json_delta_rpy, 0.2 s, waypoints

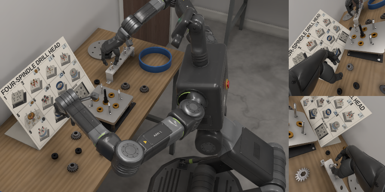R 486 -168 99, 0 1 -100, 94 34 0, 14, tips 15 27 124, 15 67 126, 7 44 74, -10 40 66, -21 39 59. L 518 259 142, 0 0 -100, -57 82 0, 34, tips 15 -22 124, 24 -71 125, 6 -71 125, -10 -40 66, -21 -39 60. Camera -45 1357 1391, 17 -71 -68, -97 -23 0

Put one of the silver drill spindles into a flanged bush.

{"right": {"position": {"x": 0.5, "y": -1.9, "z": 0.0}, "grip": 0.13, "thumb": {"thumb_x": 0.1, "thumb_y": -0.1, "thumb_z": 0.0}, "index": {"index_x": -0.1, "index_y": 0.1, "index_z": 0.0}, "middle": {"middle_x": 0.0, "middle_y": -0.2, "middle_z": -0.7}, "little": {"little_x": 0.1, "little_y": -0.1, "little_z": 0.5}}, "left": {"position": {"x": -0.1, "y": -0.4, "z": 0.3}, "rotation": {"roll": 0.0, "pitch": -0.1, "yaw": 0.5}, "grip": 0.37, "thumb": {"thumb_x": 0.8, "thumb_y": 0.8, "thumb_z": 0.2}, "index": {"index_x": 0.5, "index_y": -0.2, "index_z": 0.3}, "middle": {"middle_x": 0.0, "middle_y": -0.4, "middle_z": 0.0}, "ring": {"ring_x": 0.0, "ring_y": -0.2, "ring_z": -0.3}, "little": {"little_x": 0.2, "little_y": -0.2, "little_z": -0.2}}}
